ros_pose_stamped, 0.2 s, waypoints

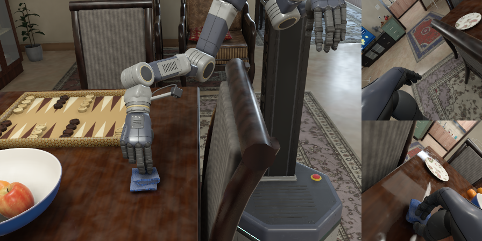R 560 -487 779, 11 1 -99, 99 5 11, 11, tips 15 32 124, 24 58 126, 6 58 126, -10 40 65, -22 39 59. L 424 -61 1057, 0 0 -100, -100 0 0, 96, tips 15 12 123, 21 -106 124, 4 -106 125, -13 -107 122, -28 -104 102. Camera 1323 -343 1316, -88 -6 -47, -4 100 -5
right_pose: {position: {x: 0.5596, y: -0.4869, z: 0.7786}, orientation: {x: 0.687, y: 0.725, z: 0.040, w: 0.036}}
right_gripper: {position: 0.0105}
right_thumb: {thumb_x: 0.0152, thumb_y: 0.0325, thumb_z: 0.1243}
right_index: {index_x: 0.0235, index_y: 0.0581, index_z: 0.1256}
right_middle: {middle_x: 0.0060, middle_y: 0.0579, middle_z: 0.1255}
right_ring: {ring_x: -0.0098, ring_y: 0.0405, ring_z: 0.0647}
right_little: {little_x: -0.0217, little_y: 0.0389, little_z: 0.0585}
left_pose: {position: {x: 0.4241, y: -0.0609, z: 1.0568}, orientation: {x: -0.707, y: 0.707, z: 0.001, w: 0.000}}
left_gripper: {position: 0.0960}
left_thumb: {thumb_x: 0.0151, thumb_y: 0.0120, thumb_z: 0.1231}
left_index: {index_x: 0.0211, index_y: -0.1057, index_z: 0.1242}
left_middle: {middle_x: 0.0040, middle_y: -0.1062, middle_z: 0.1253}
left_ring: {ring_x: -0.0125, ring_y: -0.1069, ring_z: 0.1216}
left_little: {little_x: -0.0281, little_y: -0.1044, little_z: 0.1022}

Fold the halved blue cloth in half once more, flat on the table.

right_pose: {position: {x: 0.5605, y: -0.4871, z: 0.7775}, orientation: {x: 0.685, y: 0.729, z: -0.005, w: -0.008}}
right_gripper: {position: 0.0095}
right_thumb: {thumb_x: 0.0153, thumb_y: 0.0335, thumb_z: 0.1243}
right_index: {index_x: 0.0235, index_y: 0.0578, index_z: 0.1256}
right_middle: {middle_x: 0.0060, middle_y: 0.0578, middle_z: 0.1255}
right_ring: {ring_x: -0.0098, ring_y: 0.0405, ring_z: 0.0646}
right_little: {little_x: -0.0209, little_y: 0.0397, little_z: 0.0589}
left_pose: {position: {x: 0.4241, y: -0.0607, z: 1.0568}, orientation: {x: -0.707, y: 0.707, z: 0.001, w: 0.000}}
